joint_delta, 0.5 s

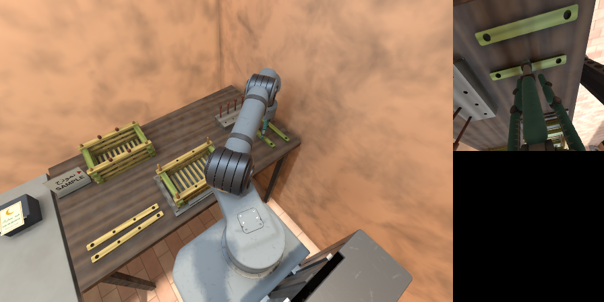R joints 16 41 76 51 -17 62 -13, 479 -455 40, -1 0 -100, -87 -49 0, 47. Torso joints 856. Base. Camera -1 125 861, 48 -35 -80, -59 -80 0

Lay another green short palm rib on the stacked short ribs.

R507492532485507477508500 B500500500
